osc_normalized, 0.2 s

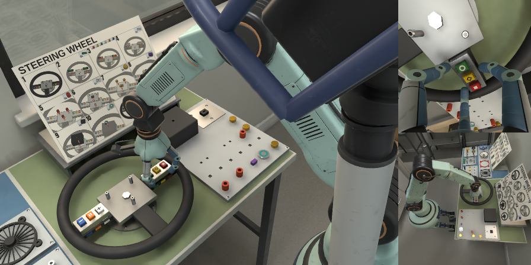R 473 93 64, 0 0 -100, 42 -91 0, 62, tips 0 -39 147, 34 19 146, -33 19 146. Base. Camera -85 494 823, 51 -53 -68, -75 -66 -5

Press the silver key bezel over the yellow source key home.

[-0.002, 0.001, -0.029, 0.000, 0.000, 0.000, 0.14, 0.000, 0.000, 0.000, 0.000, 0.000, 0.000, 0.000, 0.000, 0.000, 0.000, 0.000, 0.000]
